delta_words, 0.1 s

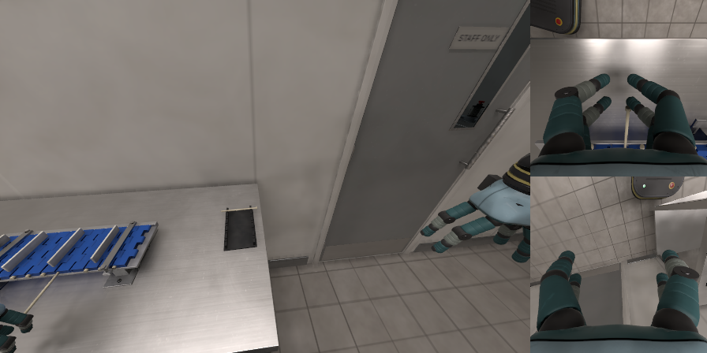R 396 296 209, 0 100 0, -99 0 14, 112, tips 19 -66 131, 19 66 131, -19 66 131, -19 -66 131. L -566 513 119, 0 100 0, -99 0 -11, 22, tips 19 19 131, 19 -19 131, -19 -19 131, -19 19 131. Base. Camera 574, 0 56 83, 100 0 0

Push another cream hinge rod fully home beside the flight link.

R right 0i500500500 L up 1 away 38 tipaway 0 open 1t500500500i500500500m500499500r500500500 B500500500
